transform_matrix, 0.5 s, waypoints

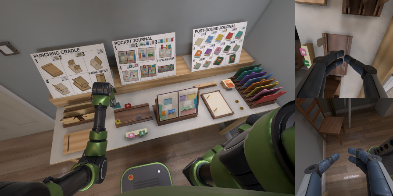R 59 -604 998, -71 -1 -71, 3 100 -4, 21, tips 0 -20 145, 12 18 147, -12 18 146. L 556 117 956, -8 -9 -99, 99 6 -9, 0, tips 0 8 145, 12 -6 146, -12 -7 146. Base. Camera 101 -14 1704, 52 -9 -85, -18 -98 0
right matrix: -0.707 0.028 -0.706 0.059 0.046 0.999 -0.007 -0.604 0.705 -0.037 -0.708 0.998; gripper: 0.021; thumb: 0.000 -0.020 0.145; index: 0.012 0.018 0.147; middle: -0.012 0.018 0.146
left matrix: -0.064 0.995 -0.083 0.556 0.994 0.056 -0.091 0.117 -0.086 -0.088 -0.992 0.956; gripper: 0.000; thumb: 0.000 0.008 0.145; index: 0.012 -0.006 0.146; middle: -0.012 -0.007 0.146
base: 0.000 0.000 0.000

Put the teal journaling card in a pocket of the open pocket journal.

right matrix: -0.707 0.028 -0.707 0.059 0.046 0.999 -0.007 -0.604 0.706 -0.037 -0.707 0.998; thumb: 0.000 -0.020 0.146; index: 0.012 0.019 0.147; middle: -0.012 0.019 0.146
left matrix: -0.058 0.998 -0.013 0.488 0.994 0.057 -0.090 -0.008 -0.089 -0.018 -0.996 1.051; thumb: 0.000 0.004 0.143; index: 0.012 -0.002 0.145; middle: -0.012 -0.003 0.144
